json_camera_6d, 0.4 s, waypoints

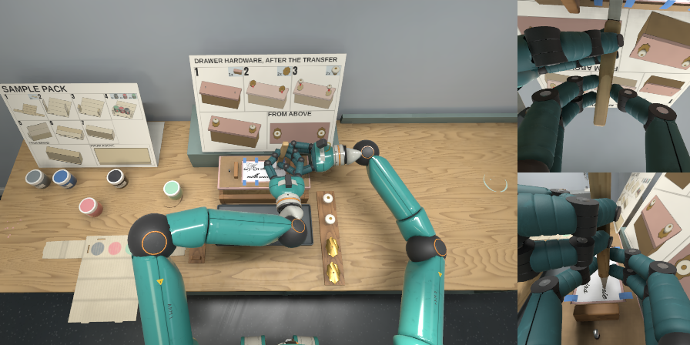R 67 -35 872, -98 8 18, 0 -91 42, 8, tips 0 -13 144, 12 12 144, -12 12 145. L 67 -53 823, -4 -81 59, -100 2 -3, 10, tips 0 14 145, 12 -12 145, -12 -14 146. Base. Camera 956, 0 -42 -91
{"right": {"position": [0.067, -0.035, 0.872], "rotation": [-0.199, -0.409, -0.890, -0.001, -0.909, 0.418], "gripper": 0.008, "thumb": [0.000, -0.013, 0.144], "index": [0.012, 0.012, 0.144], "middle": [-0.012, 0.012, 0.145]}, "left": {"position": [0.067, -0.053, 0.823], "rotation": [-0.011, 0.590, 0.807, -0.999, 0.022, -0.030], "gripper": 0.010, "thumb": [0.000, 0.014, 0.145], "index": [0.012, -0.012, 0.145], "middle": [-0.012, -0.014, 0.146]}, "base": [0.000, 0.000, 0.000]}

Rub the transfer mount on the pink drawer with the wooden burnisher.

{"right": {"position": [0.022, -0.030, 0.873], "rotation": [-0.203, -0.406, -0.891, -0.006, -0.909, 0.416], "gripper": 0.000, "thumb": [0.000, 0.009, 0.133], "index": [0.012, -0.009, 0.134], "middle": [-0.012, -0.007, 0.137]}, "left": {"position": [0.021, -0.049, 0.824], "rotation": [-0.007, 0.592, 0.806, -0.999, 0.022, -0.025], "gripper": 0.000, "thumb": [0.000, -0.012, 0.131], "index": [0.012, 0.010, 0.134], "middle": [-0.012, 0.008, 0.136]}, "base": [0.000, 0.000, 0.000]}
